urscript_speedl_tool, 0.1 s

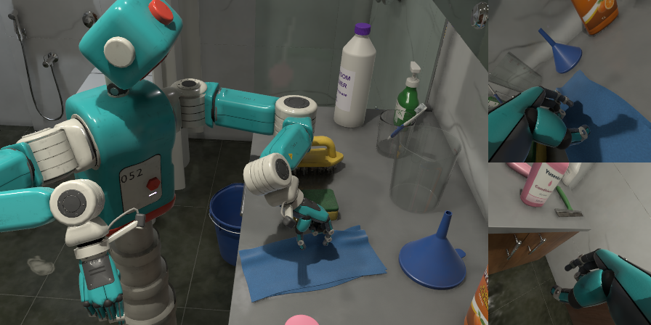R -166 550 421, 8 100 3, 34 0 -94, 15, tips 10 13 82, 9 48 83, 4 29 49, -7 26 43, -14 26 39. L 127 604 609, 5 98 -19, -97 0 -24, 20, tips 10 -10 82, 10 -52 82, 4 -29 49, -7 -26 43, -14 -26 39. Camera 654, 0 58 82, 100 -1 0

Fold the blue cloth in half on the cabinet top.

speedl(in_tool([0.000, 0.000, 0.000, 0.00, 0.00, 0.00]), a=5) # right
rq_move(194) # right
set_thumb([0.000, 0.000, 0.000]) # right
set_index([0.000, 0.000, 0.000]) # right
set_middle([0.000, 0.000, 0.000]) # right
set_ring([0.000, 0.000, 0.000]) # right
set_little([0.000, 0.000, 0.000]) # right
speedl(in_tool([-0.027, 0.008, 0.076, 0.00, 0.00, 0.00]), a=5) # left
rq_move(174) # left
set_thumb([0.000, 0.000, 0.000]) # left
set_index([0.000, 0.000, 0.000]) # left
set_middle([0.000, 0.000, 0.000]) # left
set_ring([0.000, 0.000, 0.000]) # left
set_little([0.000, 0.000, 0.000]) # left
